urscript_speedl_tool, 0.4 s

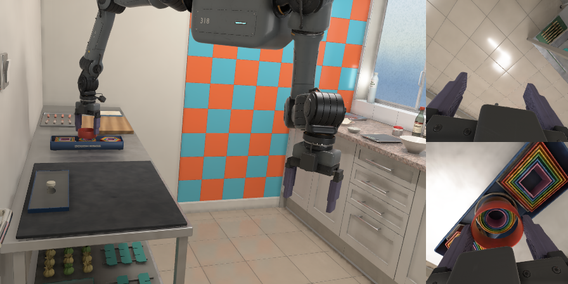R -515 444 1677, -1 100 -1, -95 0 30, 80. L 249 334 826, 0 100 0, -79 0 61, 94. Base. Camera 524, 2 26 97, 100 -9 0

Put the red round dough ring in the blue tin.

speedl(in_tool([0.000, -0.001, 0.019, 0.00, 0.00, 0.00]), a=5) # right
rq_move(45) # right
speedl(in_tool([0.000, 0.000, 0.000, 0.00, 0.00, 0.00]), a=5) # left
rq_move(0) # left
set_base([0.000, 0.000, 0.000])
